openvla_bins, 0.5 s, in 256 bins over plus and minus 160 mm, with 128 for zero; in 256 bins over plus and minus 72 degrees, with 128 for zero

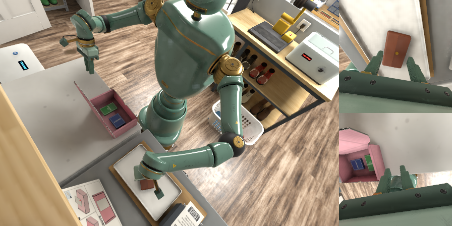R -387 -209 779, -20 74 65, -70 -57 43, 22. L -96 264 677, -21 49 85, -96 6 -27, 57. Base. Camera 785, 22 -49 -85

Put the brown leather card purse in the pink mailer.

128 128 128 128 128 128 52 122 140 148 128 128 128 183 128 128 128
